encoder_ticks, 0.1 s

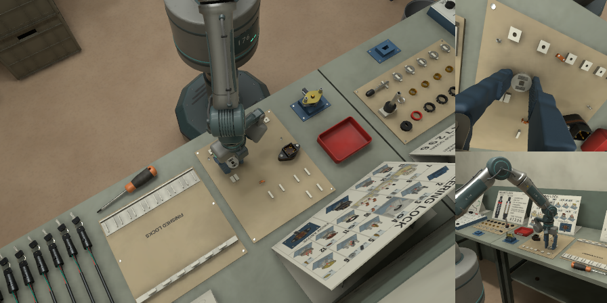R joints 42 49 91 6 43 -37, 482 -387 13, 1 8 -100, 17 98 8, 35. Torso joints 165. Camera 792 -682 964, -33 28 -90, 72 69 -5
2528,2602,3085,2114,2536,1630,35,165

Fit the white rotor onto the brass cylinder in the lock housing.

2515,2566,3117,2107,2541,1603,29,165
